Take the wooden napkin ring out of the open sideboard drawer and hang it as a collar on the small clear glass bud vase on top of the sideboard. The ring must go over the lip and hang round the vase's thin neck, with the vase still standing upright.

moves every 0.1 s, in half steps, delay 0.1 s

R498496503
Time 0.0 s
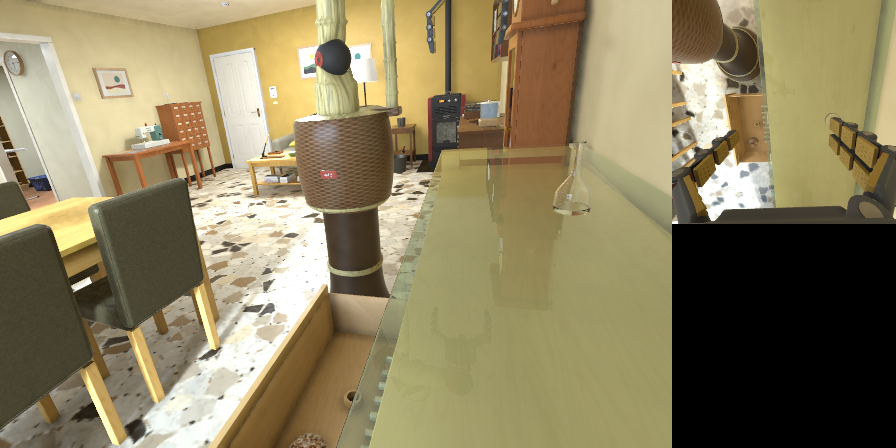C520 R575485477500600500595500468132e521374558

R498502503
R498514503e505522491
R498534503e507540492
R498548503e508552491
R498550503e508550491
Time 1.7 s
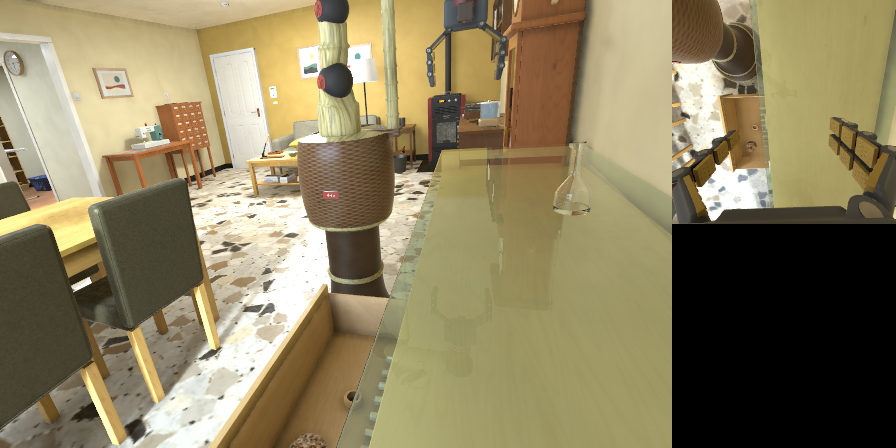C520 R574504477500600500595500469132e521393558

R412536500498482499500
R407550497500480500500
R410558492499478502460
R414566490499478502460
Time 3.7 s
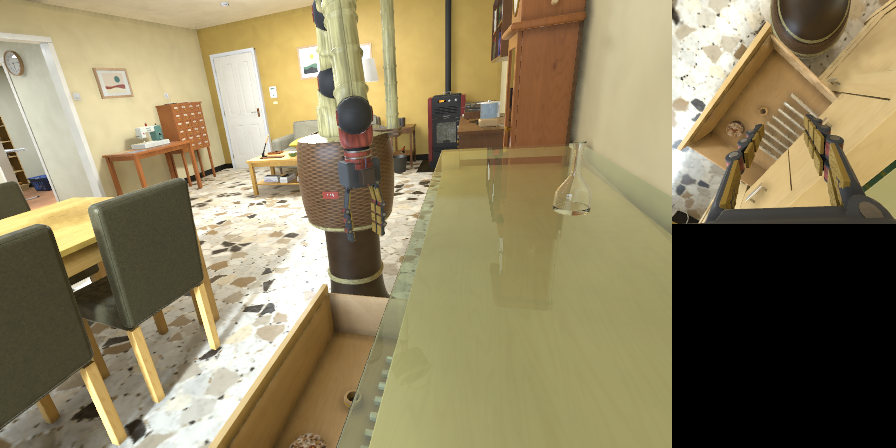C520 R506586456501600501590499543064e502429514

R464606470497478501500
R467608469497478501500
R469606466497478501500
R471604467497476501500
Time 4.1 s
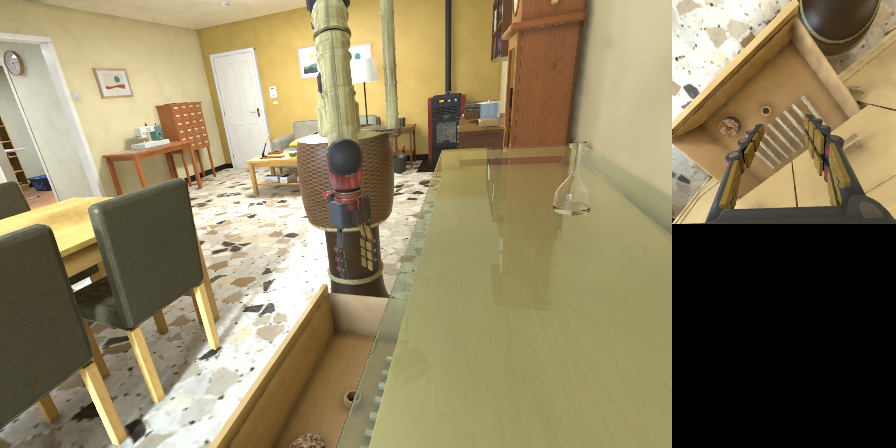C520 R499608450501600501583499556064e498447503

R471604470496476500500
R475604472496478500500
R477604468497478501500
R480604466497478501500
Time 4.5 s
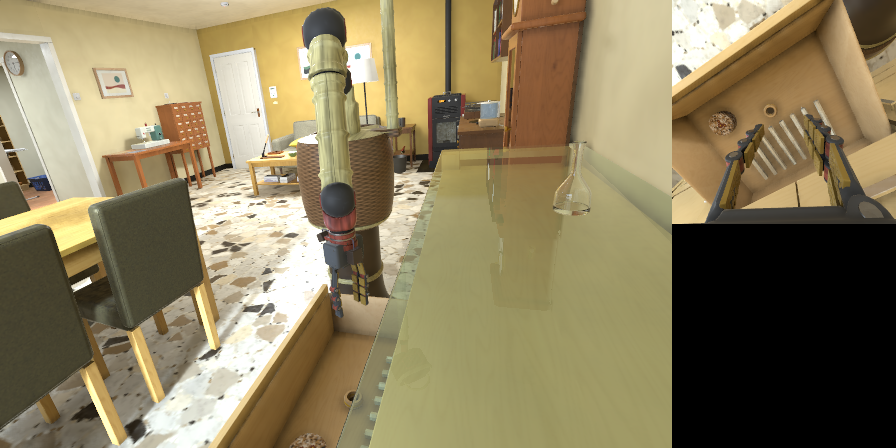C520 R493629443501600501572499569064e494468495

R482604467497480501500
R487604470
R492604470
R497602473
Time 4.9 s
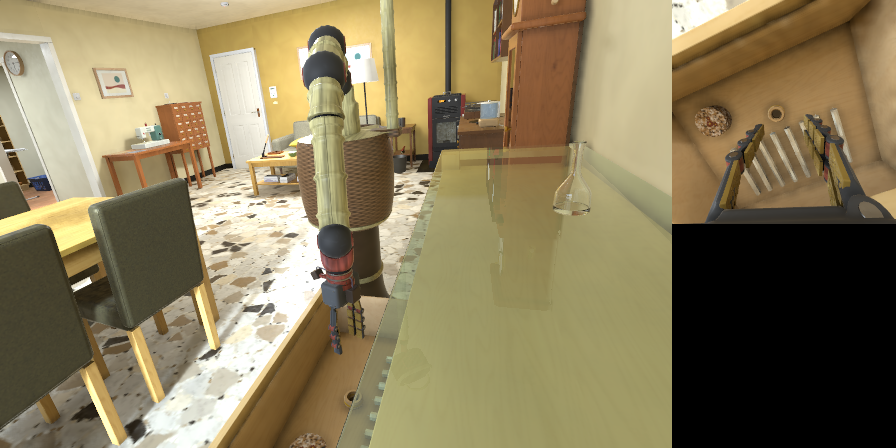C520 R489651437500600502563499578064e492492490

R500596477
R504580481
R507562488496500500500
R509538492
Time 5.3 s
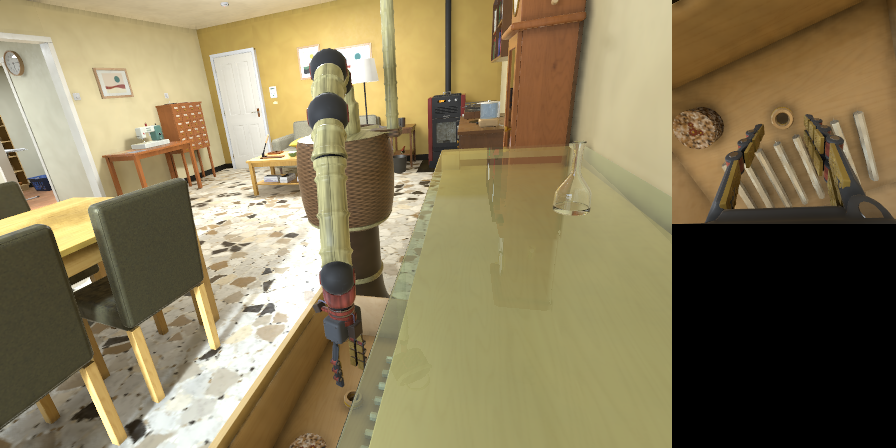C520 R488671432500600502563499578064e491515490

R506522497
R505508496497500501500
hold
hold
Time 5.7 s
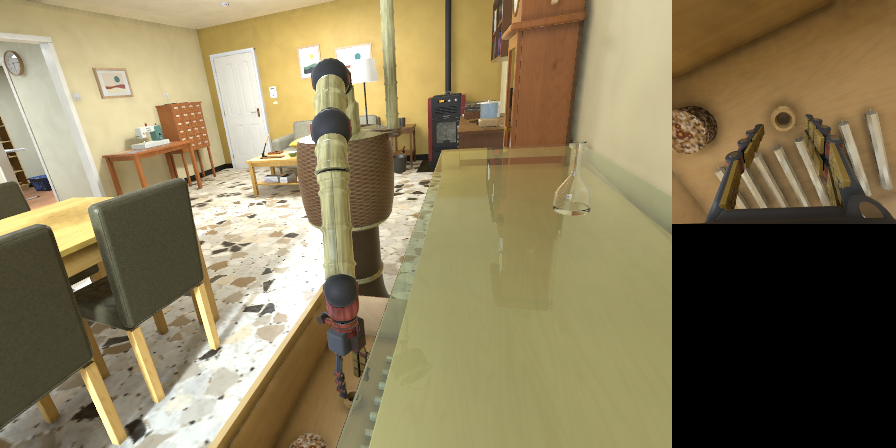C520 R490678430500600500563500578064e492523492

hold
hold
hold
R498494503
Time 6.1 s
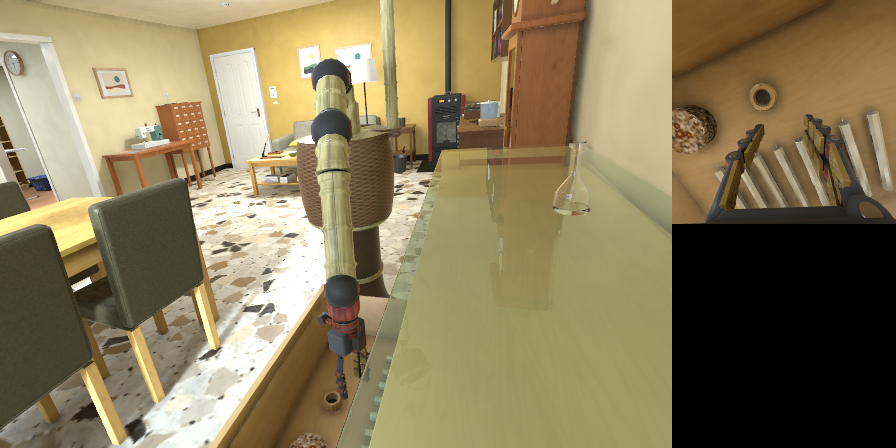C520 R490678430500600500563500578064e493523492

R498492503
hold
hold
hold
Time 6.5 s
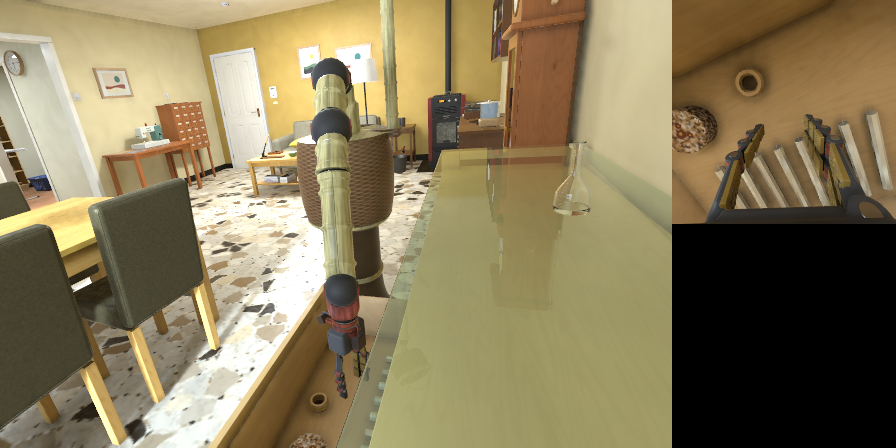C520 R490678430500600500563500578064e492522492

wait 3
R495496501500506500500
R489496503499514502500
R482496503499524502500
R477498503499530502500
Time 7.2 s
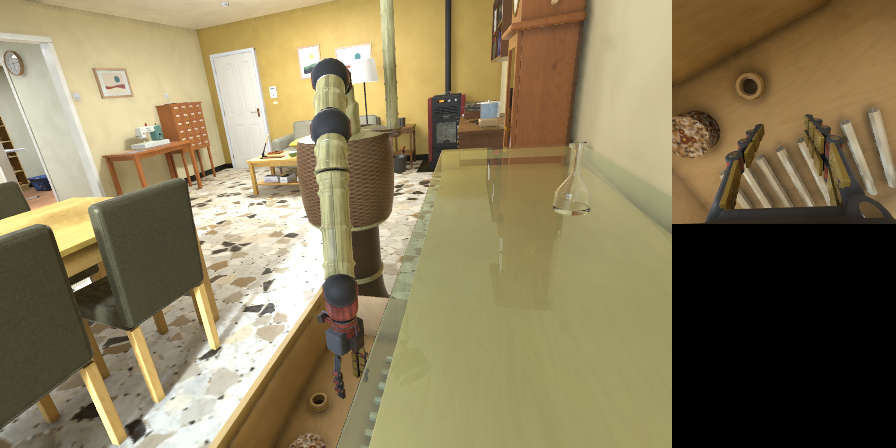C520 R488678430499600500568501574064e492522492

R474498501501534503500
R473500503500536504500
R473500503500538504500
R473500503498536503500
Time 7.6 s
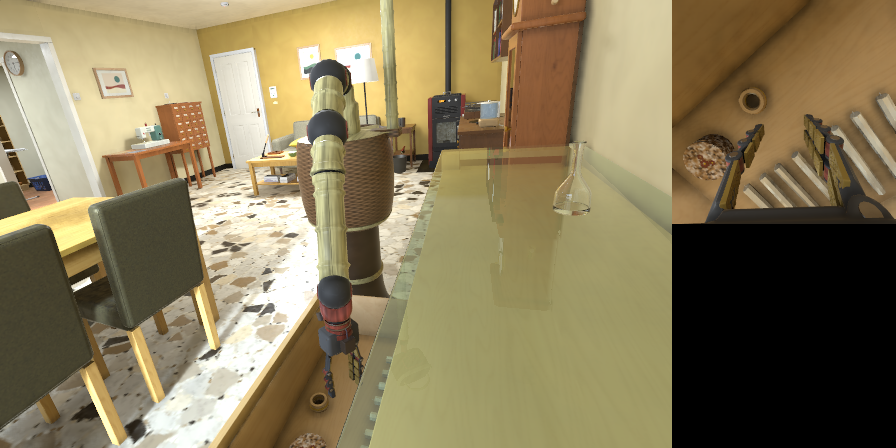C520 R483678431497600500583502555064e490523492

R472498500498536503500
R472498500498536503500
R472498500498538503500
R473498503498538503500
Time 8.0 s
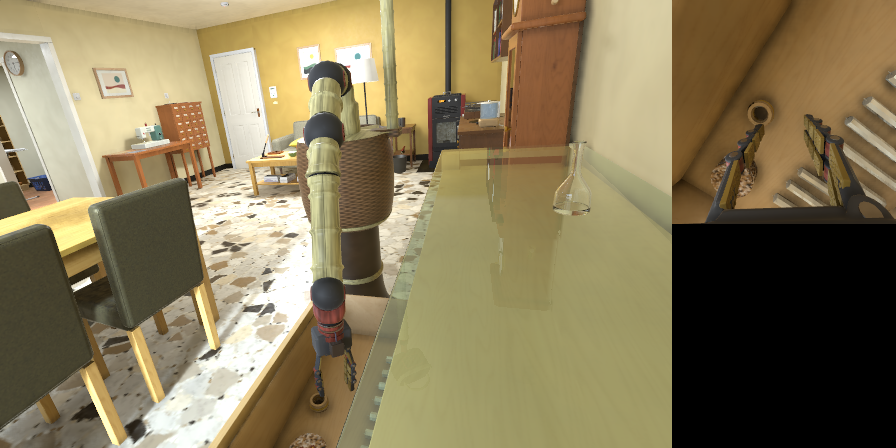C520 R478679430495600500595505532064e487524492

R473500503498536503500
R473500503498536503500
R472502500498536503500
R472504500498534503500
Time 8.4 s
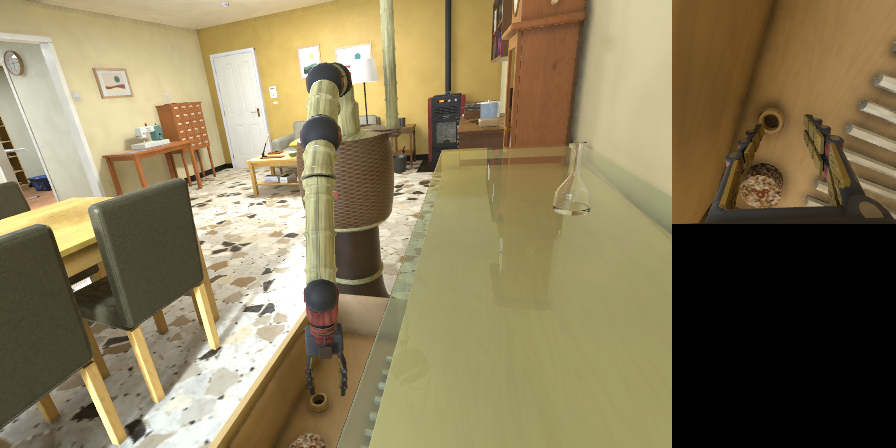C520 R472680430493600501600507506064e485526493

R473514503498524503500
R475522504499514502500
R482530503
R490532501
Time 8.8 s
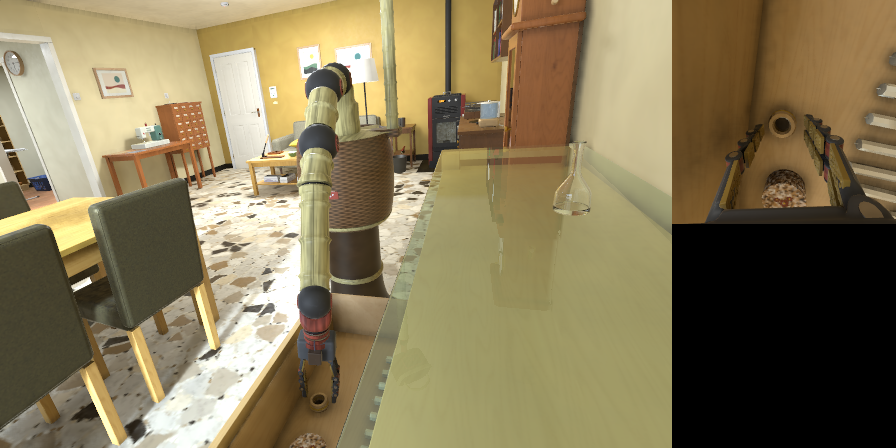C520 R467684430492600502599509490064e483531495

R496528502
R499518502497500501500
hold
hold
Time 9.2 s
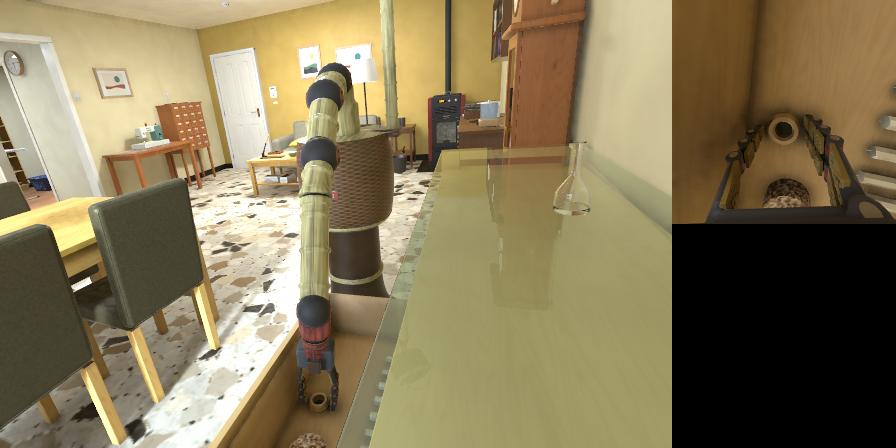C520 R466690430491600501599509490064e482540497

R499494502
R499496502500500500471
hold
hold
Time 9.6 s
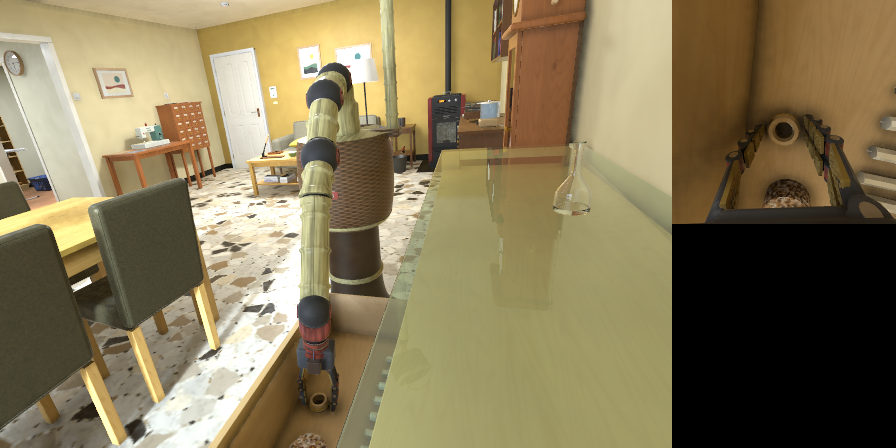C520 R466690430491600501599509490064e482541498

hold
hold
hold
hold
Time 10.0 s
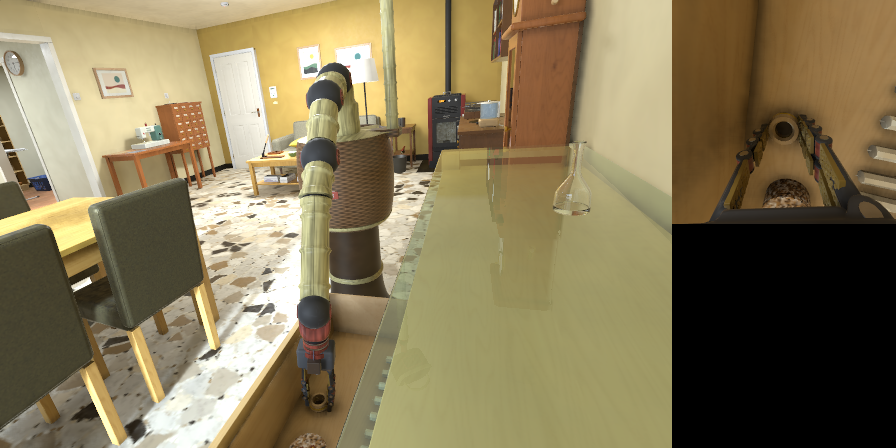C520 R466690430491600501599509490045e482541498

hold
hold
hold
R500492504
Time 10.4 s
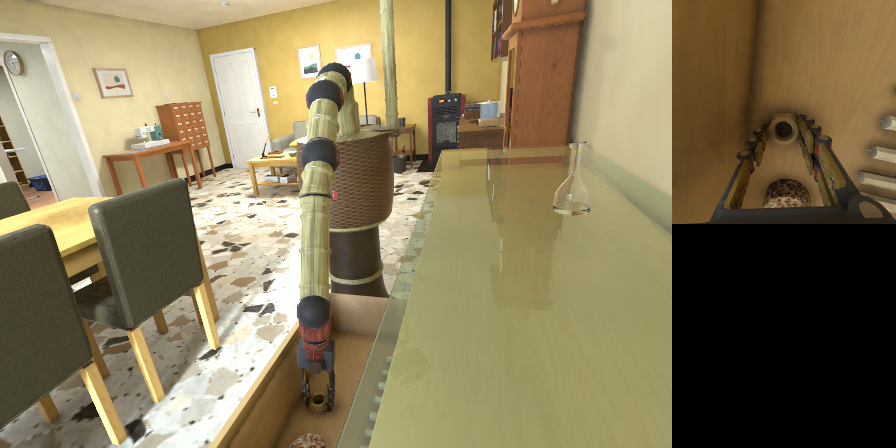C520 R466690430491600501599509490044e482541498

R500476504
R501458503
R502446501
R502450504
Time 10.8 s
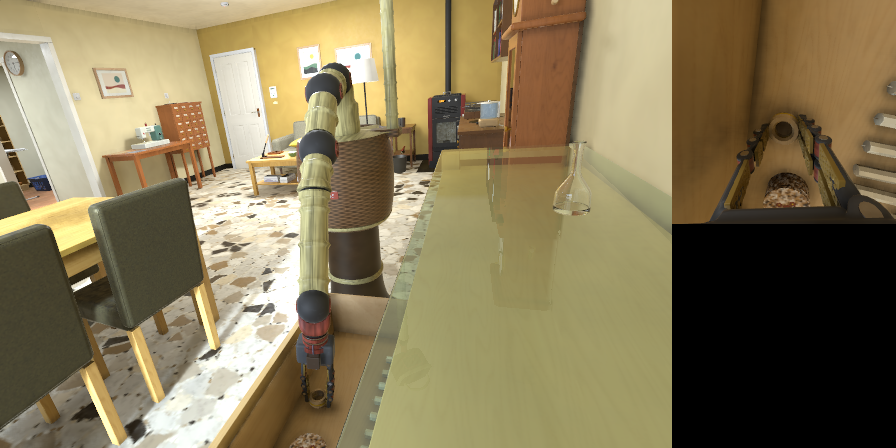C520 R466685430491600500599509490044e482535496

R501462503
R501474503
R501488503
hold
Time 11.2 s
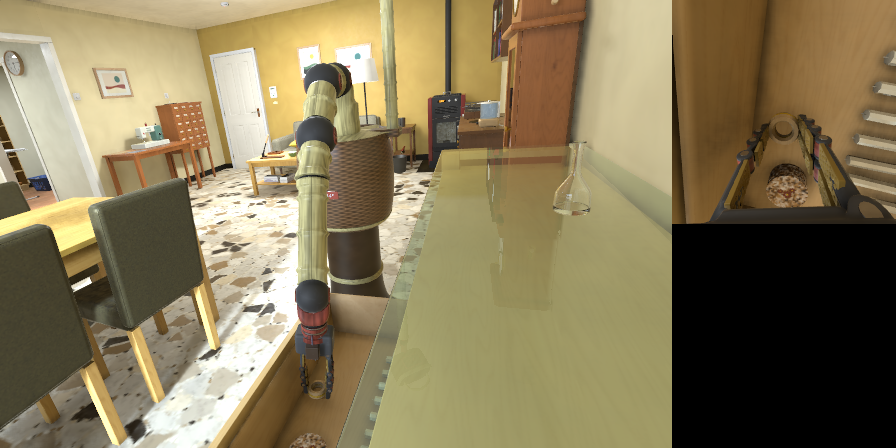C520 R467679430491600501599509490044e482526493

hold
hold
R501472503
R502448504
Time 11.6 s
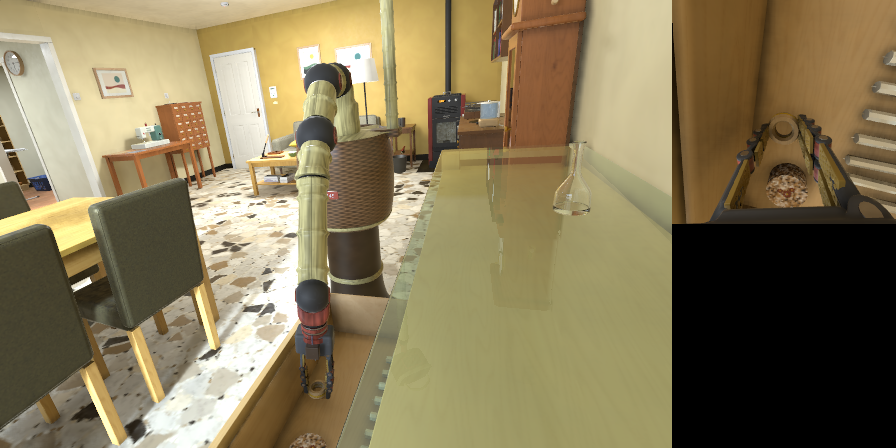C520 R467679430491600501599509490044e482526493

R503418502
R504402509
R509388508
R516384509
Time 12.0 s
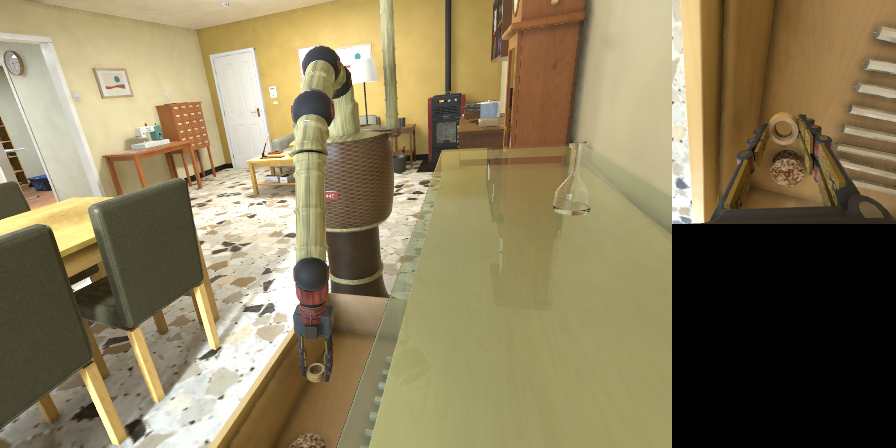C520 R467662431491600500599509490044e482510491

R523382508500500500500
R527382509498502499500
R531382511497502501500
R532384512497502501500
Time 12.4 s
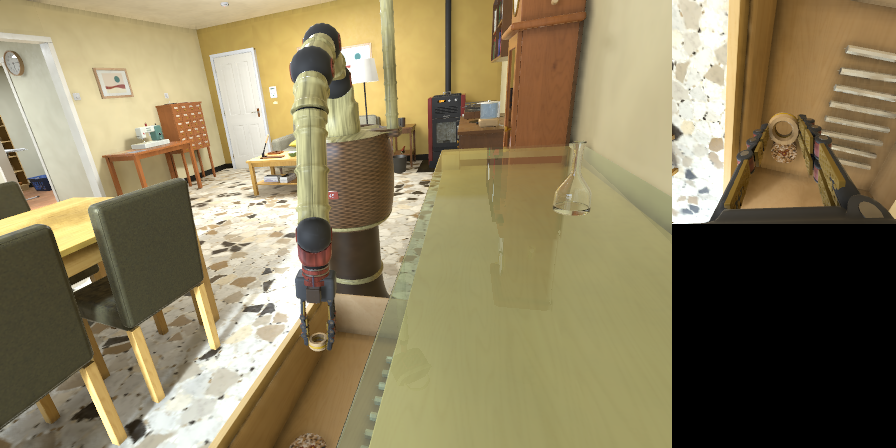C520 R472639433491600498599509489044e485485491

R537384512497500501500
R539386513496502500500
R544388516496502500500
R547392518496502500500
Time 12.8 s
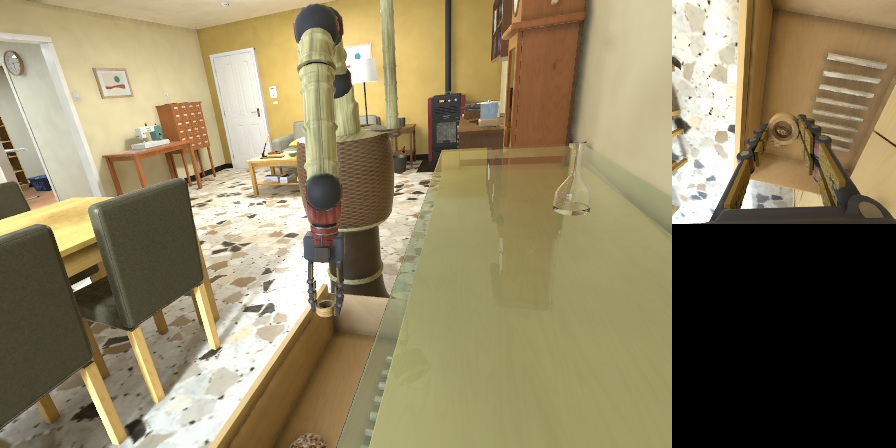C520 R480617435490599494599509488044e490463497

R550392517497500501500
R553392516497500501500
R557394514496502500500
R559396513496502500500
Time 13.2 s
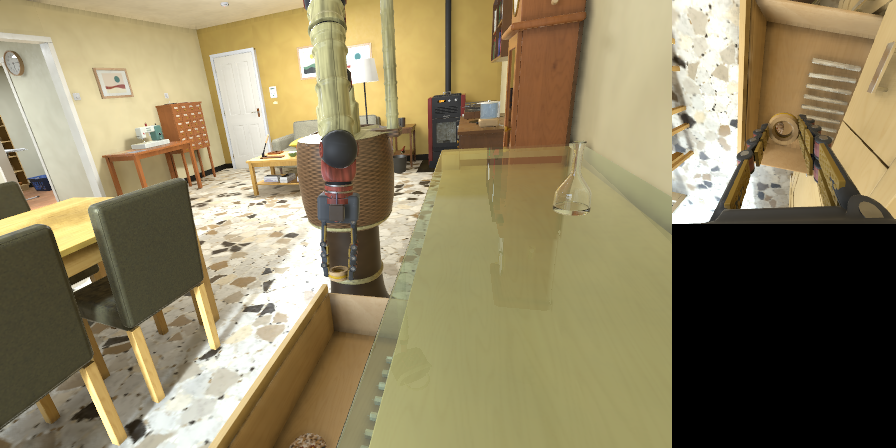C520 R491596438490599491599509488044e497443505

R563396515496502500500
R564398516496500500500
R568400514496500500500
R572402511496500500500
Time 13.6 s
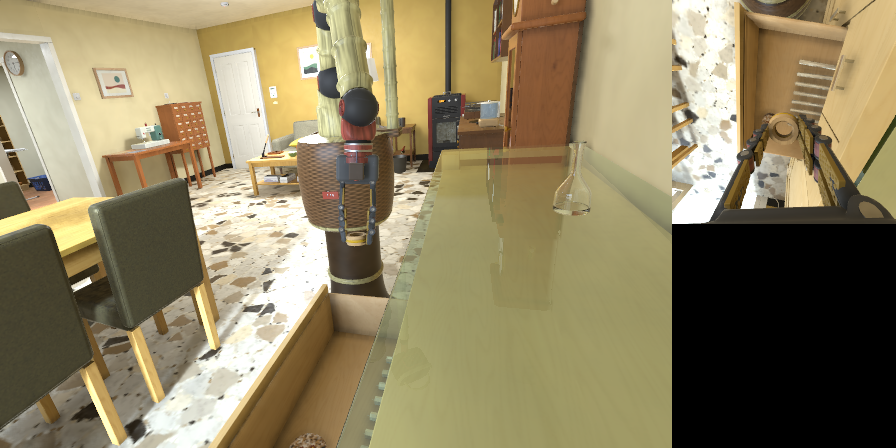C520 R504576441489598486599509487044e504428516

R575406511495502501500
R576410511495502501500
R581414512496502500500
R585416512496500500500
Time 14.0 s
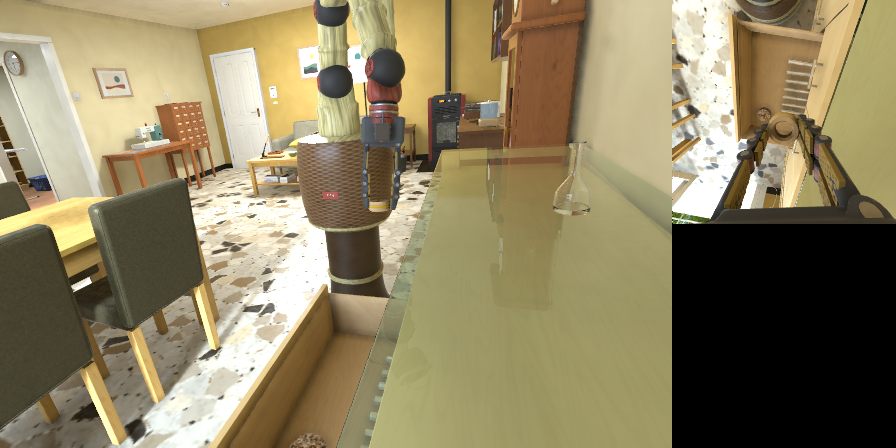C520 R519558443488598482598510486044e511416527

R588420511496500500500
R591424511496502500500
R593428512496502500500
R595430511496500500500
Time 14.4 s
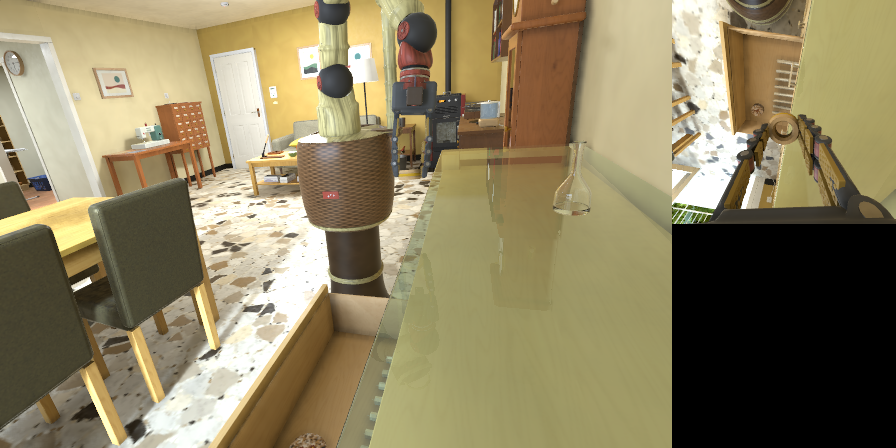C520 R537542445487597479598509484044e517409536

R596434509494500499500
R598436506494500499500
R604444504494502499500
R608452504496502500500
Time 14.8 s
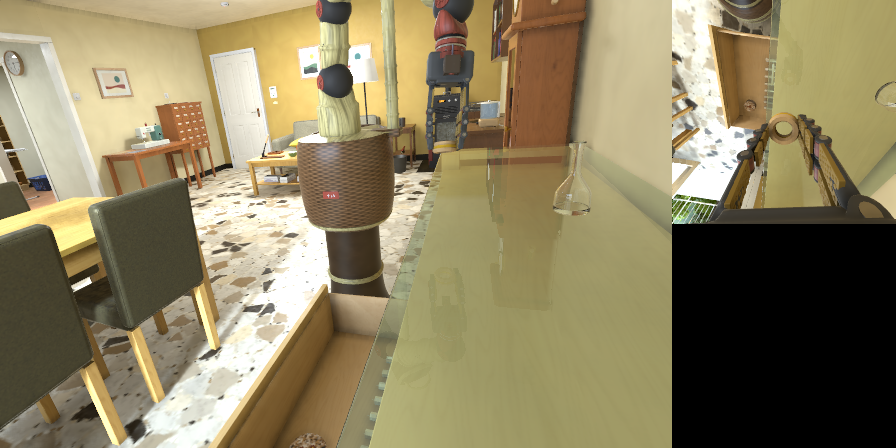C520 R557530446487596475598509484044e524406542

R611464504496500500500
R610470501494500499500
R611474499493500500500
R611476499493500500500
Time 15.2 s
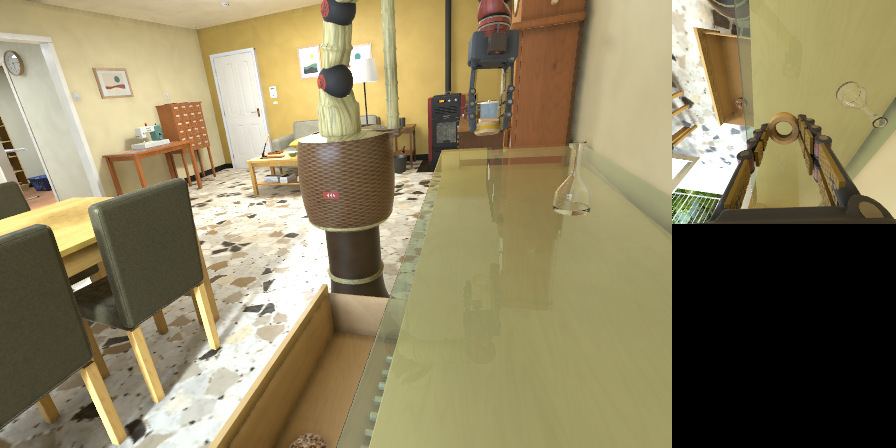C520 R580523446486595472598509482044e533408542

R612484497494500499500
R611492495494500499500
R608502493
R602508491
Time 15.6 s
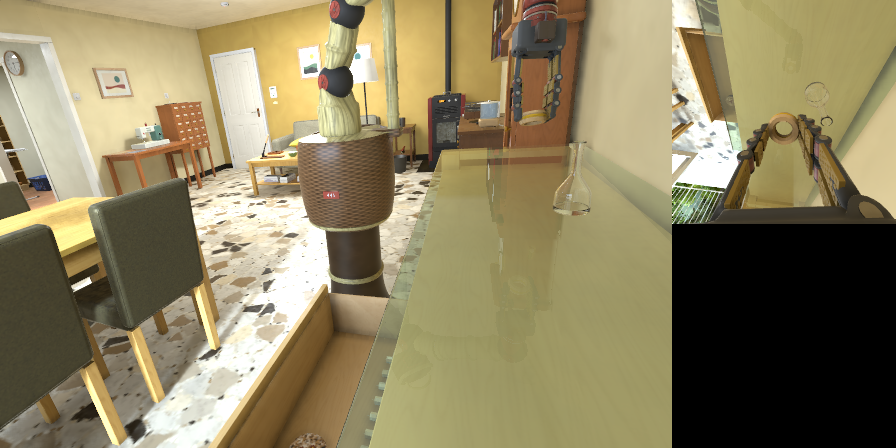C520 R603521445485594468598509482044e546414540

R584510495
R564508500
R540502502
R524498502
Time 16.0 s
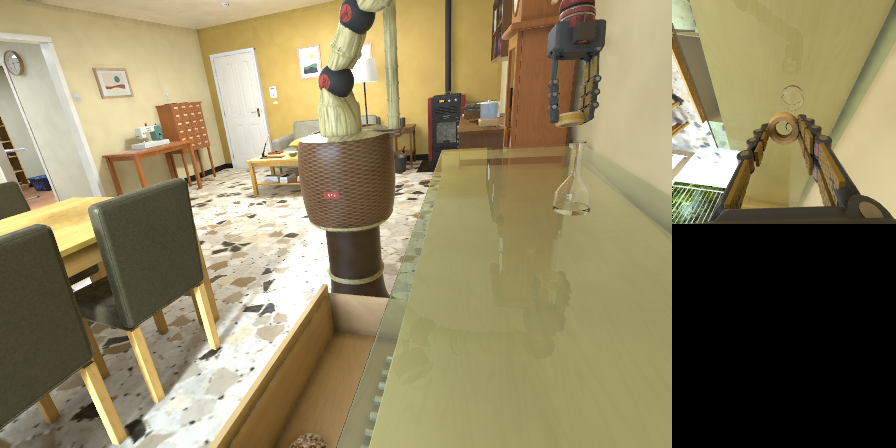C520 R620524443485594468598509482044e557423536

R511496502
hold
hold
hold
hold
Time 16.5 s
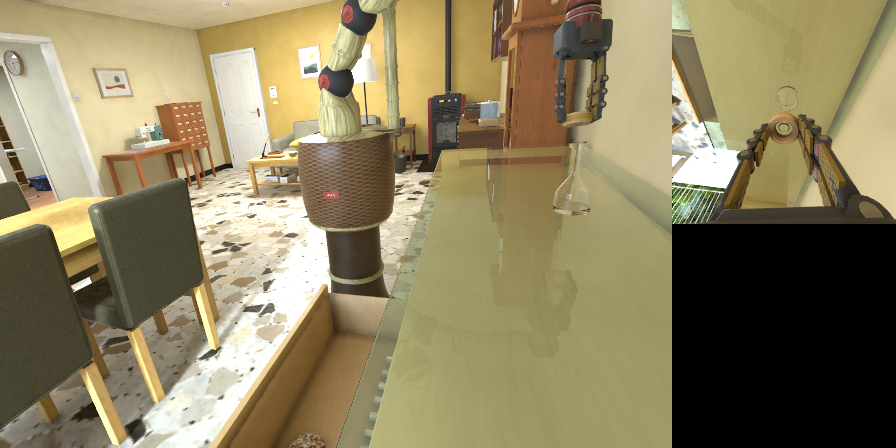C520 R622524443486594468598509482044e559425535

hold
R495496504
hold
hold
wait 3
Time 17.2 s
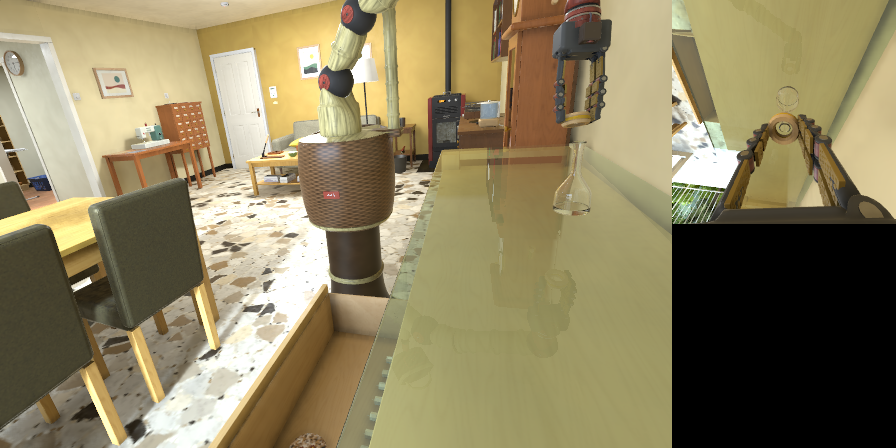C520 R622524443486594468598509482044e559425535

hold
R496502495
R492508486
R490514481
R491512483
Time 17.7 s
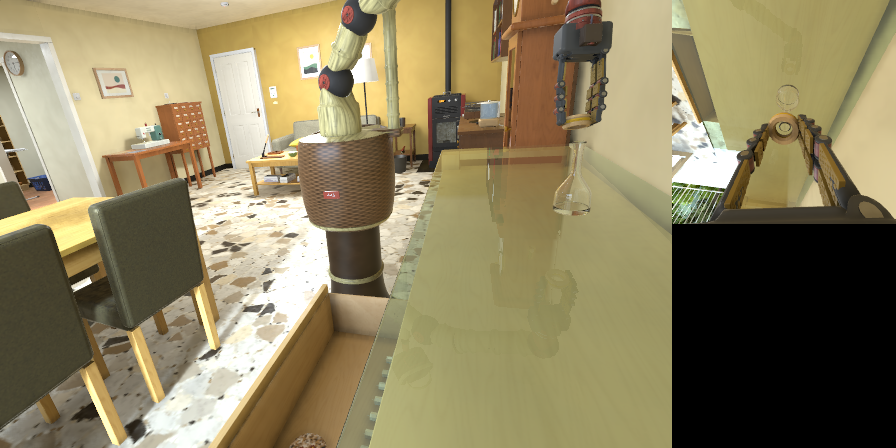C520 R621525441486594468598509482044e559426534

R494510487498500499500
R494508490
R493510492
R495510493
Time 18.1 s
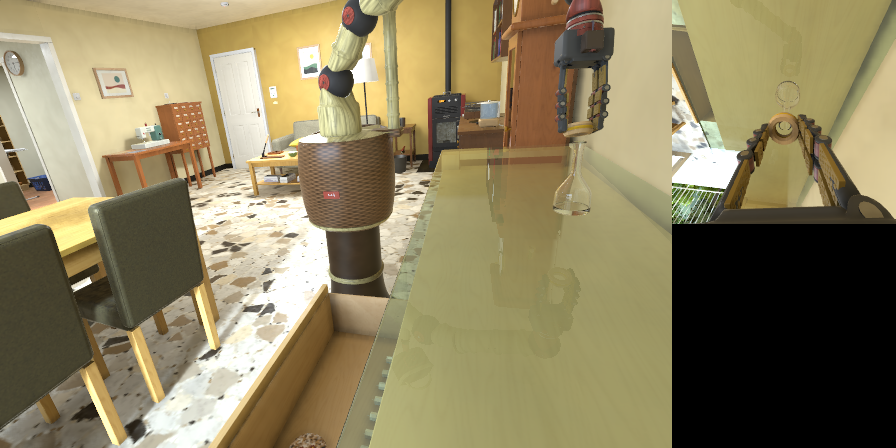C520 R620528438486594468598508482044e559429532

R495508493
R497506494
R497504494
R496506495
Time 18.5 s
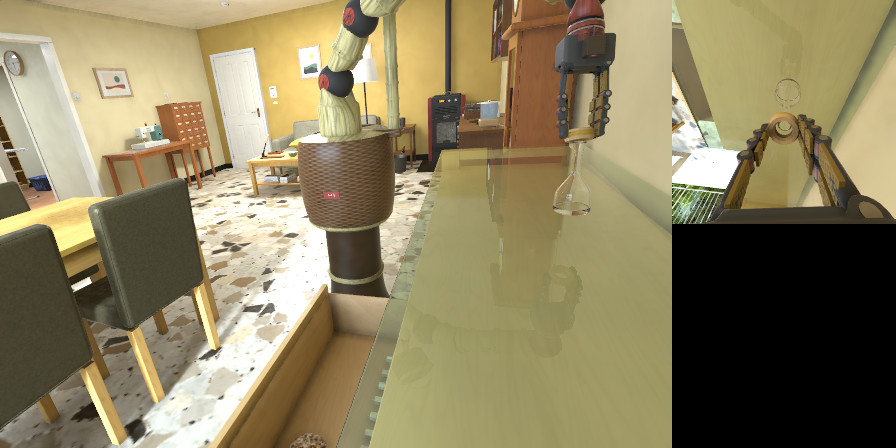C520 R620531436486594468598508482044e559431530

R496508495505500499500
R497508498511500497500
R497504501
R498498503503500499500
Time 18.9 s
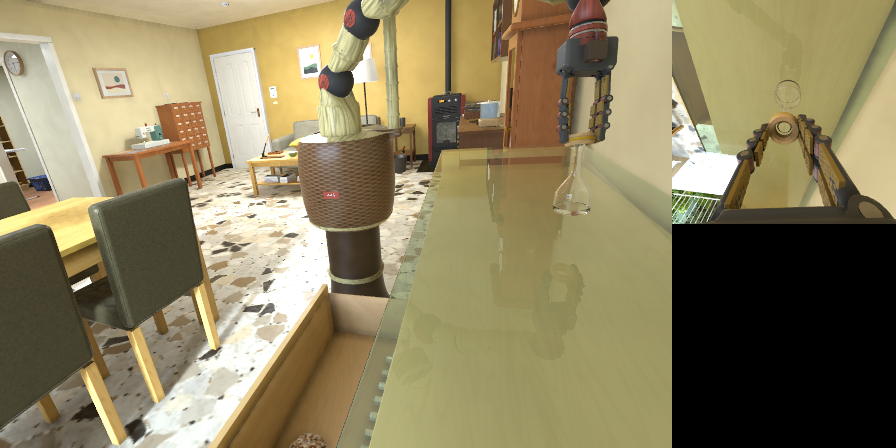C520 R620533434487595472598508482044e560433528

hold
hold
R498496503
hold
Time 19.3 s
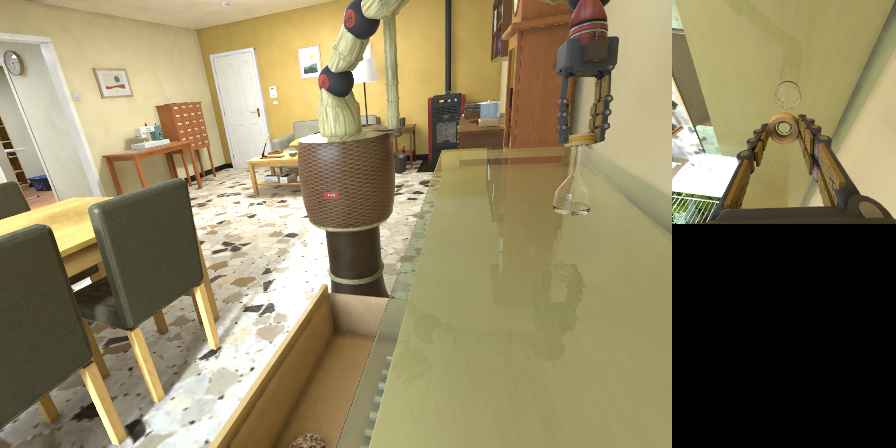C520 R620533435487595472598508482044e559433528

R497498501
hold
hold
R498496503500500500500
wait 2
R500502500511500497500
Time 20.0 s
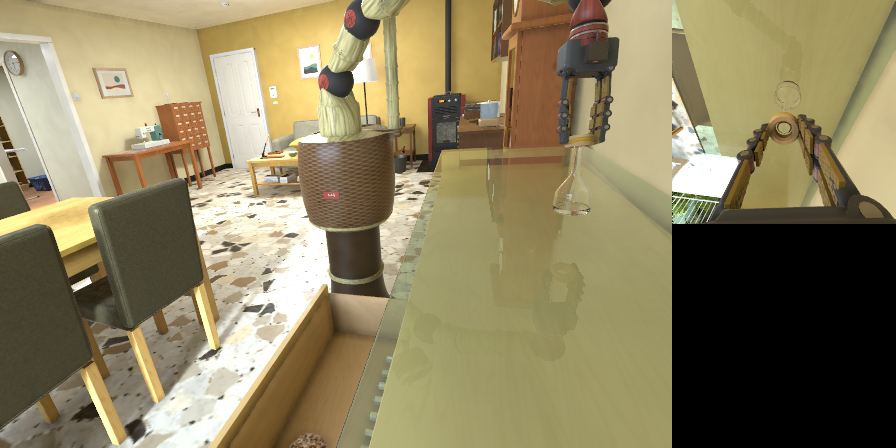C520 R619534434487595473598508482044e560434527

R498508499523500497500
R498516496531500495500
R498520496533500496500
R498522499528500495500
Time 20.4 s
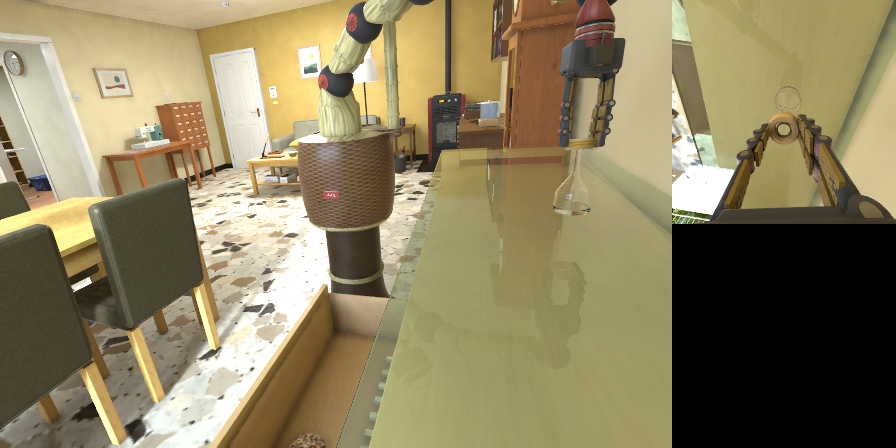C520 R620536434489598485598509483044e560439521

R498526503522500494500
R499528506511500497500
R498530508
R498528508500500500500
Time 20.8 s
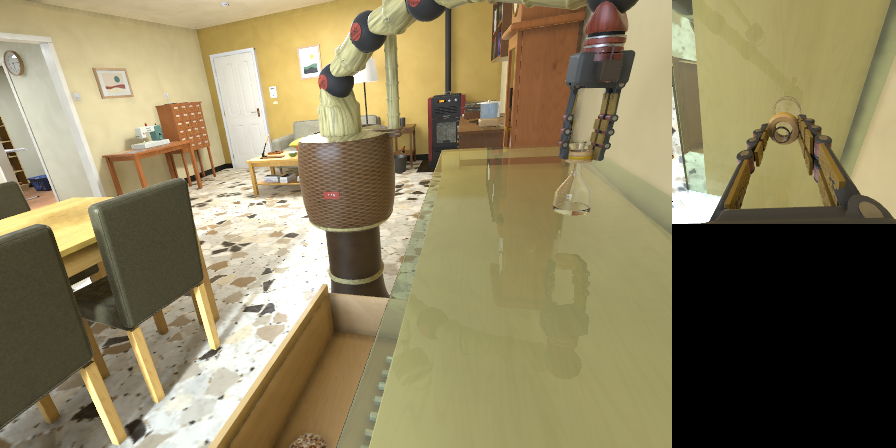C520 R620542433491600501598509485044e561450514

R497524505
R498516503
R498510503
hold
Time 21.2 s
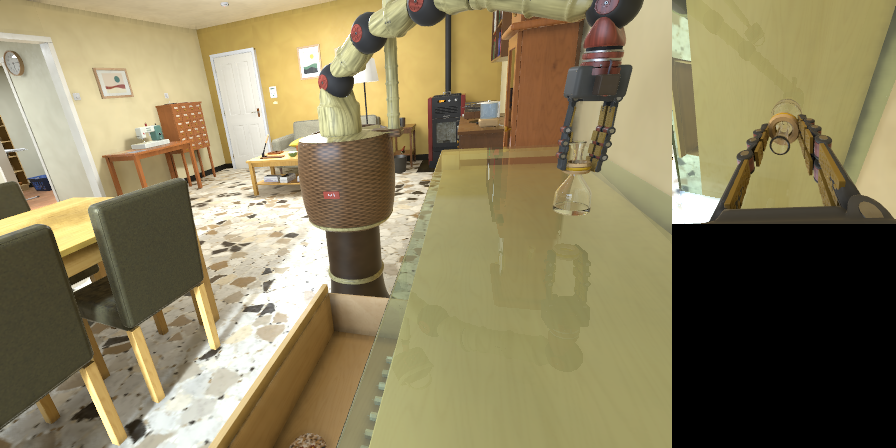C520 R620547433491600501598509485044e561452513

R497498505
hold
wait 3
R497494505
hold
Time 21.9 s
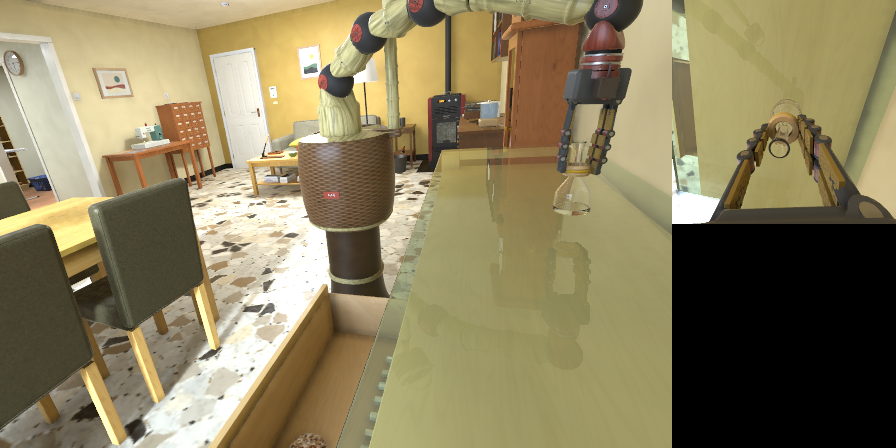C520 R620548433491600501598509485044e561452513

hold
hold
R497496505500500500517
hold
hold
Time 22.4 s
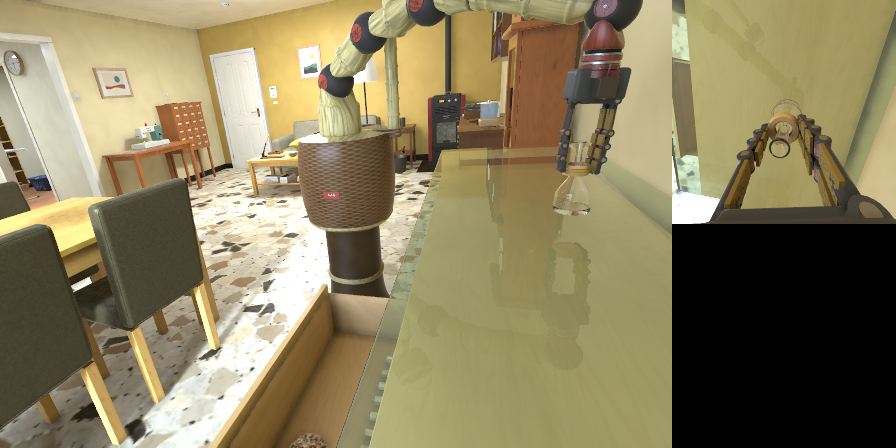C520 R620548433491600501598509485044e561452514

hold
hold
hold
R500492504500500500519
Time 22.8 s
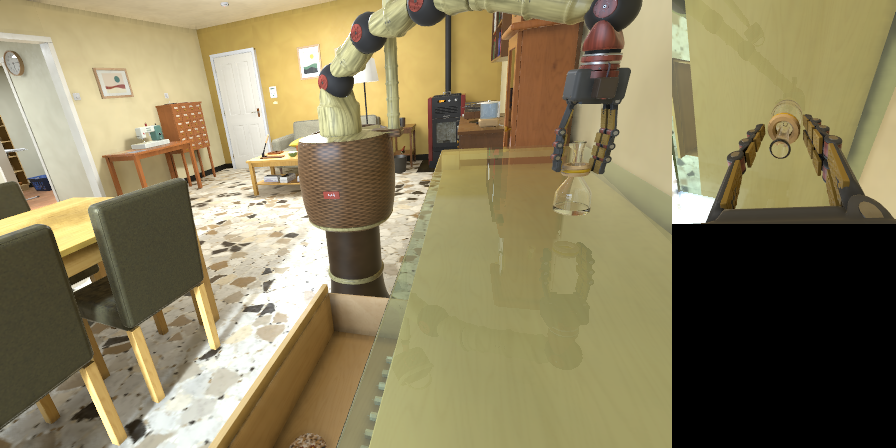C520 R619548434491600501598509485061e561452514

R500480512
R500464521
R500446532
R502436540
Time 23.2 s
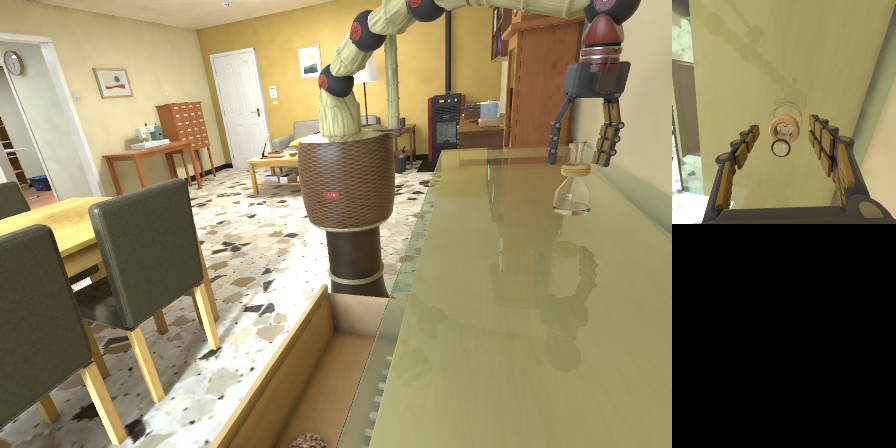C520 R620544436491600501598509485081e561449515

R507432552
R508430562
R511432569
R511436569
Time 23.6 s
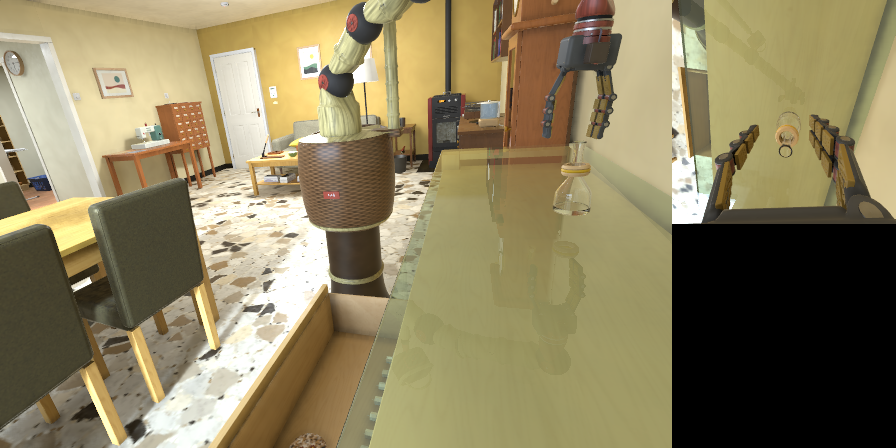C520 R622531446492600501598508485080e559437522

R508448555
R504462541
R498476527
R499484518
